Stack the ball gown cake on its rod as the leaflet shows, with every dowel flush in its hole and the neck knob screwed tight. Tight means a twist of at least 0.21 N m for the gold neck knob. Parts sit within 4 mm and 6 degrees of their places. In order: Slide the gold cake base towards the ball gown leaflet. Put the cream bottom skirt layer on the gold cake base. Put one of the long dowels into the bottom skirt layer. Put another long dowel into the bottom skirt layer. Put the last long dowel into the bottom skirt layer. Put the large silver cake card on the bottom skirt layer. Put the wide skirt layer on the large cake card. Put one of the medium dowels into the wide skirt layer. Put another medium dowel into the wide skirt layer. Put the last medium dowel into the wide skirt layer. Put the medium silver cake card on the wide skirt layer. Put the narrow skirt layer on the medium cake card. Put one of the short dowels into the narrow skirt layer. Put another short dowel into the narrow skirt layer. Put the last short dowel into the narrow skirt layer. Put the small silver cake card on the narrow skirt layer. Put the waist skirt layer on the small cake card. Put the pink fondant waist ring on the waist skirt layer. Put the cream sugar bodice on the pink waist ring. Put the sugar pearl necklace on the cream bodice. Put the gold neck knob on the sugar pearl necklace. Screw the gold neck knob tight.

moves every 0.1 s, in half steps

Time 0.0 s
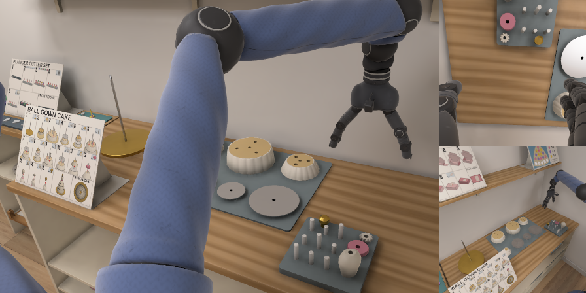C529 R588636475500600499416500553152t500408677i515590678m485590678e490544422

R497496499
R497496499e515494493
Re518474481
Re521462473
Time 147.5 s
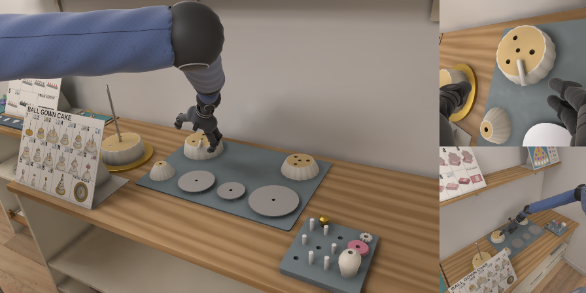C529 R465667569474576559579552468117t500425677i515563678m485565678e481541427

R495510474537518509500t500508500i500488500m500488500e500560411
R496510476537518506500t500509499i500488500m500488500e497554422
R495514474535520505500t500509499i500488500m500488500e494556433
R493514476535520505500t500510500i500488500m500488500e491560442
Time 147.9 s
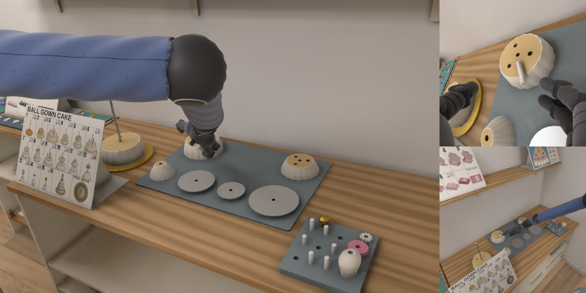C529 R465669565480559579572563471091t500436676i515549678m485551678e481551411

R493514479535518502500t500510500i500488500m500488500
R493518482535518499500t500511500i500488500m500488500
R495520486537520498500t500510500i500488500m500488500
R495524489535520496500t500512500i500488500m500488500
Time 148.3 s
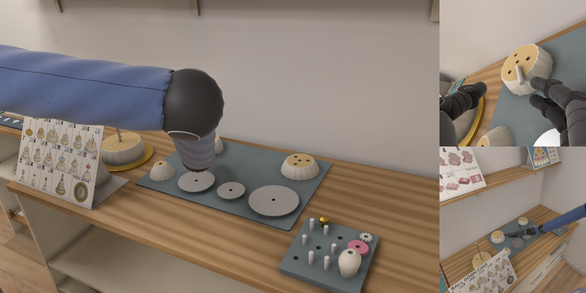C529 R465673562491538592569569478063t500449677i515534678m485536678e479563403

R496528496533518493500t500512500i500488500m500488500
R496532504527514493500t500512500i500495500m500489500
R497532517517510497500t500512500i500495500m500495500
R500528525t500512500i500496500m500496500
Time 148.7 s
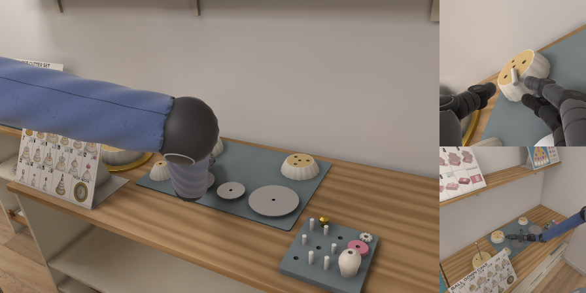C529 R465679565500524597570570483038t500465677i515525678m485525678e475577407

R500516520t500512500
Rt500503499i500496499m500495499
Rt500511496i500490497m500489497
Rt500519492i500484494m500483494
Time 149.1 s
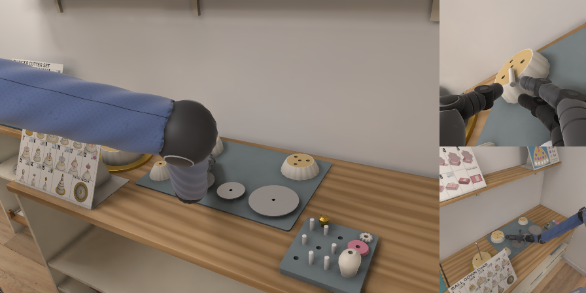C529 R465681566501523597570570483017t500477674i515517676m485517676e475580409

Rt500519493i500485495
R498498507t500495504i500509503m500509503
R500500520
R501500530
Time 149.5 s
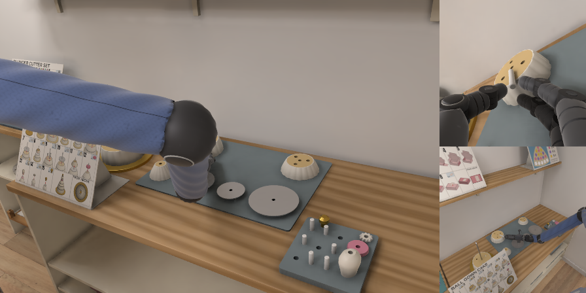C529 R466681569500523597570570483019t500478676i515520678m485520678e474580411

R501498530
R500498525
R500496520t500499500
R500496514
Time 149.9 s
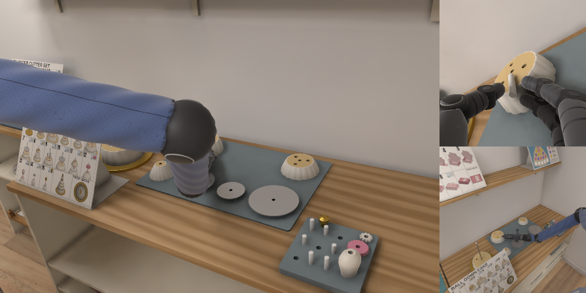C529 R466681574501523597570570483024t500476677i515523678m485522678e474582415

hold
Rm500501500
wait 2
R497496503t500505500i500495500m500495500
Rm500491500
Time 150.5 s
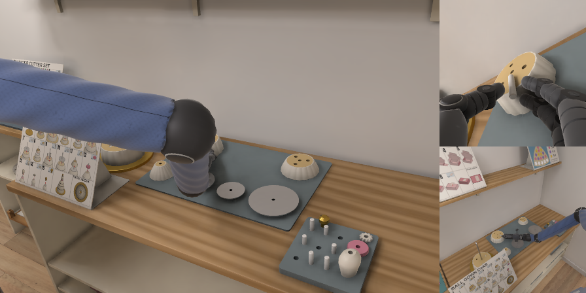C529 R467681575501523597570570483024t500476677i515522678m485522678e474582416

R497496503501500499500t500505500i500495500m500496500
R496496501t500505500i500495500m500496500
Rt500505500i500495500m500497500
Rt500503499i500497499
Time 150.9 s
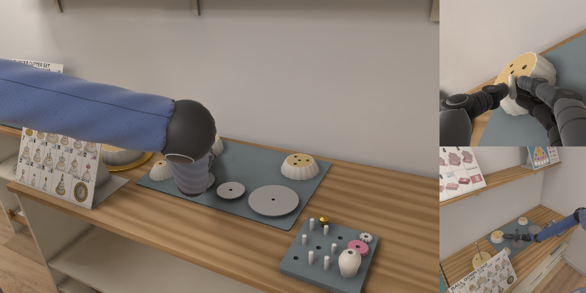C529 R466681575501523597570569483009t500484677i515515678m485515678e474582416

Rt500512495i500490496m500490497
R497496500t500517493i500487495m500486495
R497488497t500514494
R497480494t500507497i500498499m500490496e504486499
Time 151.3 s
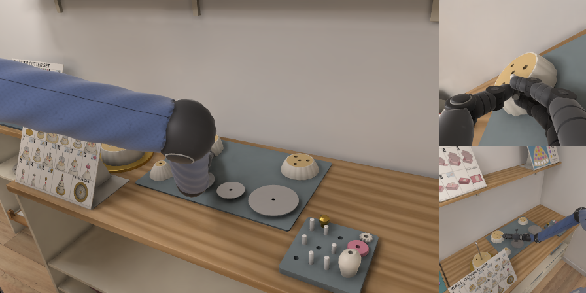C529 R466681575501523597570570483000t500490674i515505674m485513678e474582416

R497472491t500500501i500504502m500496499
R497468491t500497502m500501501
R496466490t500496502i500504502m500503501
R497468491t500493503i500506503m500506503
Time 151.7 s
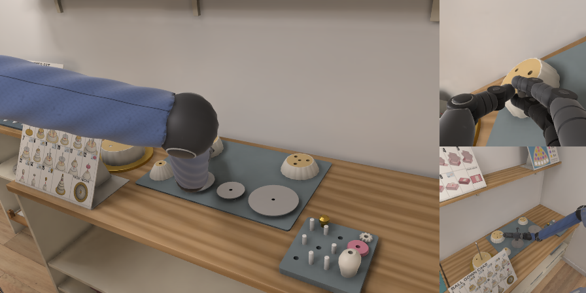C529 R466675573501523597570569483000t500492674i515508676m485508676e475577413

R496480493t500494502i500507503m500507502
R497492497m500506502
Ri500504501
hold
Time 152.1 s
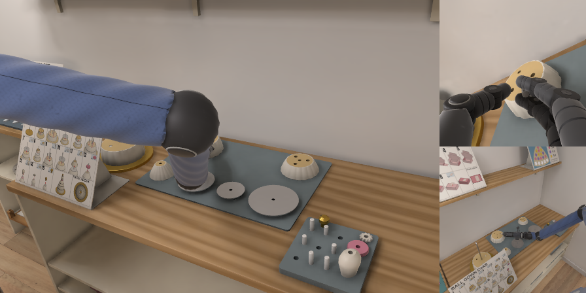C529 R466673573501523597570570483007t500486676i515514679m485515679e476576412

Ri500501500m500499500
Ri500499500
hold
Rm500499499
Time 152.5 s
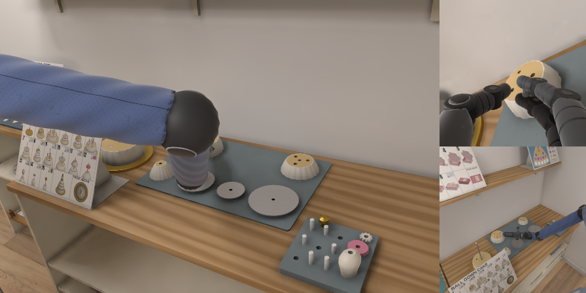C529 R466673573501523597570570483007t500486676i515515679m485515679e476576411

Ri500499499m500498499
Ri500498499
R497496500
Rm500499500
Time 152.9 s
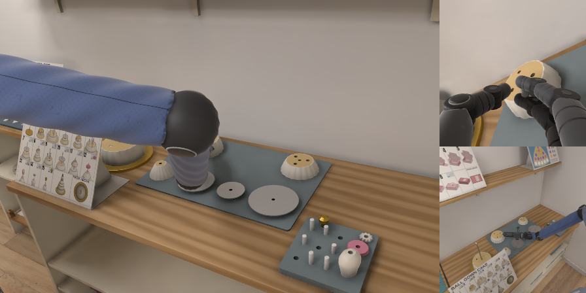C529 R466673573501523597570570483005t500486676i515513678m485513678e476576412

hold
Rm500499500
hold
R496500504
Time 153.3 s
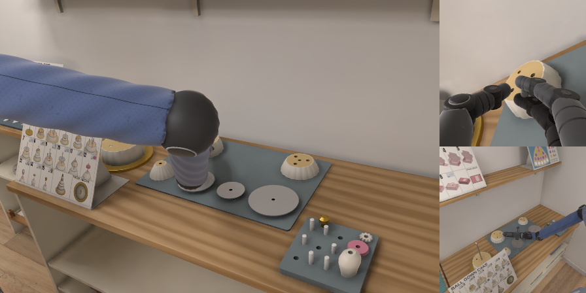C529 R466672573501523597570570483004t500486676i515513678m485512678e476576412

R494506511
R493508513i500499500
R493510513
R494510508
